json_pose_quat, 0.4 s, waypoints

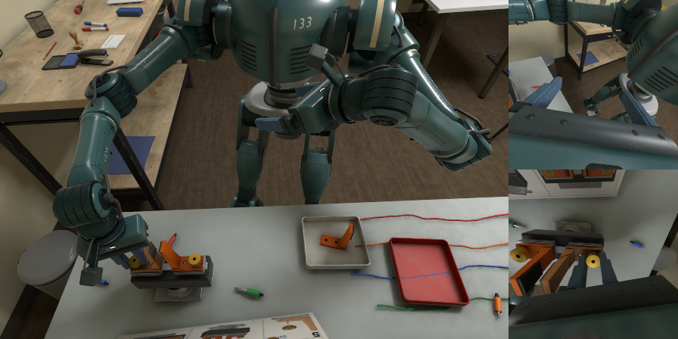R 614 -192 937, 0 0 -100, 54 -84 0, 23. L 336 63 1155, -40 -77 -49, -89 45 3, 110. Base. Camera 780 153 1502, -61 -22 -76, -27 96 -7
{"right": {"position": [0.614, -0.192, 0.937], "rotation": [0.001, -0.960, -0.281, 0.000], "gripper": 0.023}, "left": {"position": [0.336, 0.063, 1.155], "rotation": [0.436, 0.458, -0.731, 0.256], "gripper": 0.110}, "base": [0.000, 0.000, 0.000]}

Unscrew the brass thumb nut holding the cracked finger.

{"right": {"position": [0.614, -0.192, 0.939], "rotation": [-0.001, -0.736, -0.677, -0.002], "gripper": 0.000}, "left": {"position": [0.336, 0.063, 1.156]}}
